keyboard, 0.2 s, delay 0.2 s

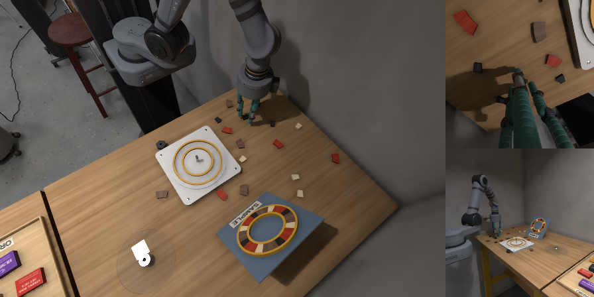R 102 648 473, 0 100 0, -66 0 -75, 37. Base. Camera 681, 2 89 46, 100 -2 0

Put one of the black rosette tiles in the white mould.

> f2
